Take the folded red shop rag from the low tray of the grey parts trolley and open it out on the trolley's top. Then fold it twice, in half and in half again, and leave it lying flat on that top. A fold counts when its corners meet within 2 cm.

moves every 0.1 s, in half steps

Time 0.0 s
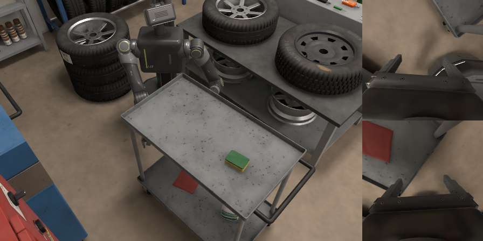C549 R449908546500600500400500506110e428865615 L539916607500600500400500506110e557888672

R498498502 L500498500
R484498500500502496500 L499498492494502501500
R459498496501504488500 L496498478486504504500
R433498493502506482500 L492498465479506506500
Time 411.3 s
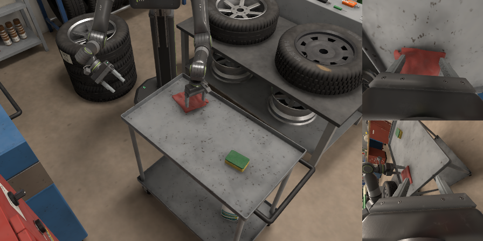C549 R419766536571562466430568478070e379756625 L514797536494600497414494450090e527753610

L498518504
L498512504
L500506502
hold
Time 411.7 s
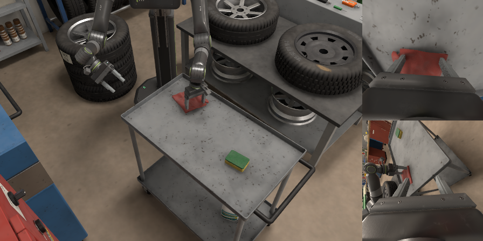C549 R419766536571562466430568478070e379756625 L514801536494600497414494450090e526753610

hold
hold
L500498504500502500500
L500502504
L500504502
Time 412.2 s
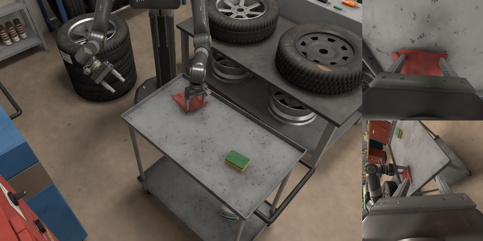C549 R419766536571562466430568478070e379756625 L514801536494600497413494451090e526753610

L500504502500500498500
L500502502
L500502502
L500504502500500500495
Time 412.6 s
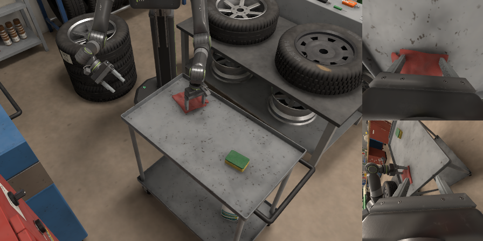C549 R419766536571562466430568478070e379756625 L514803536495600497413494451090e526753610

L500504502
L500502504
L500502504
L500504502
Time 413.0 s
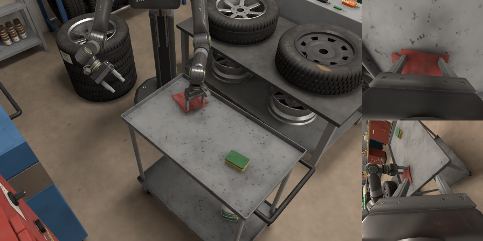C549 R419766536571562466430568478070e379756625 L514803536496600497413495451085e525753610

hold
L502504504500500502495
hold
L505504506498500502496
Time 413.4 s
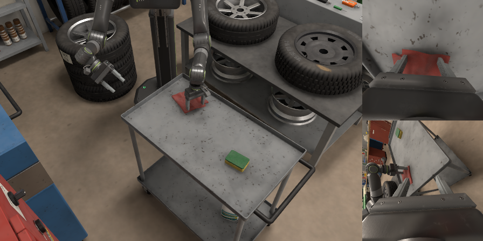C549 R419766536571562466430568478070e379756625 L514803536495600497413495451080e526753610

L507504505
L507504505500500502497
L505504506
L505504506498500500495
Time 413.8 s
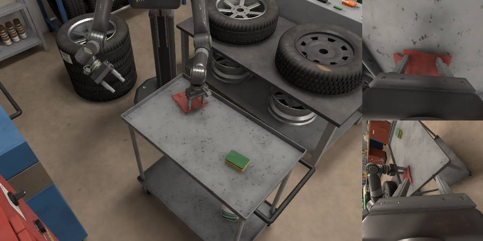C549 R419766536571562466430568478070e379756625 L515803536495600497413494451073e526753611

L505504508
L505504508500500502496
L507506505
L505506506
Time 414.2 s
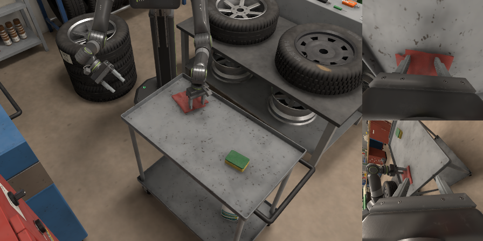C549 R419766536571562466430568478070e379756625 L516803537495600497413494451063e527754611

L505506506
L505506506
hold
L503506506500500500500
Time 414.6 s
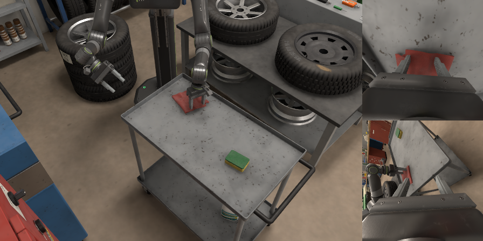C549 R419766536571562466430568478070e379756625 L517803537495600497413494451063e527754612

L502506504502500498500
L500506504504500496500
L500508504503500494500
L500506504503500494500
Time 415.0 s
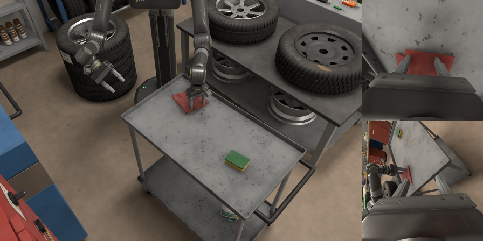C549 R419766536571562466430568478070e379756625 L517804537500600499413499451063e526753611

L500504504
L500502504502500498500
hold
L502504504
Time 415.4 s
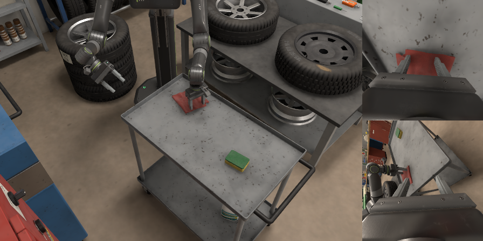C549 R419766536571562466430568478070e379756625 L517804537502600500413502451063e525753610

hold
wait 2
L500498504
L500490504500500500540
L500480504500500500540
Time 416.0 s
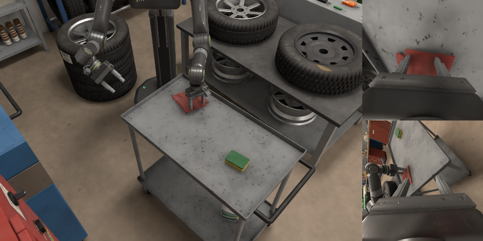C549 R419766536571562466430568478070e379756625 L517803537502600500413502451063e525753610

L502474504500500500540
L504476504500498502540
L507480505498498504540
L509486509497496506536
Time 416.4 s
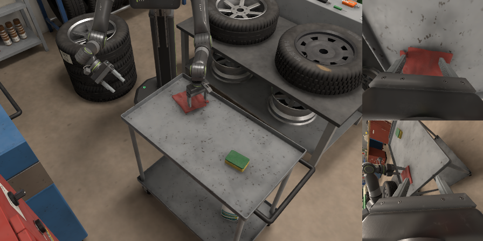C549 R419766536571562466430568478070e379756625 L518798538499600499413499450095e527753610

L511494511497496506500
L507498507
hold
hold
